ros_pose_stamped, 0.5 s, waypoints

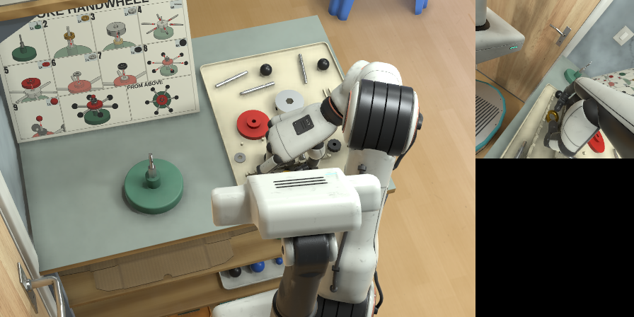R 440 -62 912, 0 9 -100, 0 100 9, 13, tips 24 42 154, 25 90 155, 9 62 93, -14 58 83, -30 58 75. Base. Camera -352 344 2333, 51 -19 -84, -30 -95 3
pose: {position: {x: 0.4401, y: -0.0624, z: 0.9120}, orientation: {x: 0.001, y: 0.999, z: 0.044, w: 0.001}}
gripper: {position: 0.0125}
thumb: {thumb_x: 0.0245, thumb_y: 0.0419, thumb_z: 0.1538}
index: {index_x: 0.0248, index_y: 0.0896, index_z: 0.1555}
middle: {middle_x: 0.0088, middle_y: 0.0618, middle_z: 0.0928}
ring: {ring_x: -0.0138, ring_y: 0.0578, ring_z: 0.0828}
little: {little_x: -0.0304, little_y: 0.0577, little_z: 0.0750}
base: {forward: 0.0000, left: 0.0000, turn_left: 0.000}

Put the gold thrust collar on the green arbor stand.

pose: {position: {x: 0.4398, y: -0.0628, z: 0.9336}, orientation: {x: 0.001, y: 0.999, z: 0.044, w: 0.001}}
gripper: {position: 0.0000}
thumb: {thumb_x: 0.0245, thumb_y: 0.0449, thumb_z: 0.1538}
index: {index_x: 0.0247, index_y: 0.0857, index_z: 0.1554}
middle: {middle_x: 0.0088, middle_y: 0.0623, middle_z: 0.0923}
ring: {ring_x: -0.0148, ring_y: 0.0595, ring_z: 0.0820}
little: {little_x: -0.0301, little_y: 0.0581, little_z: 0.0744}
